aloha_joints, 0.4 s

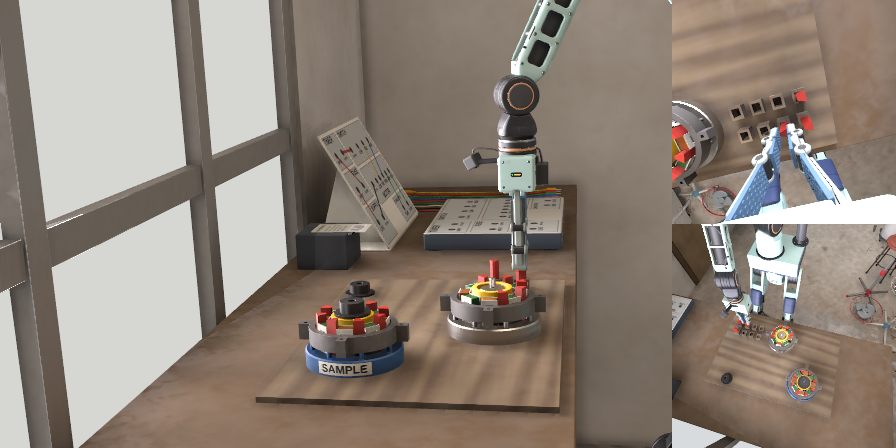R joints 22 28 21 129 -22 26 16, 397 -21 78, 0 0 -100, 1 -100 0, 13. Torso joints 380. Base. Camera 272 1652 495, 26 -95 -20, -97 -25 -6
[0.388, 0.488, 0.372, 2.252, -0.392, 0.460, 0.285, 0.09, 0.380, 0.000, 0.000, 0.000]

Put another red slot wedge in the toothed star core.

[0.467, 0.342, 0.502, 2.211, -0.272, 0.647, 0.130, 0.00, 0.380, 0.000, 0.000, 0.000]
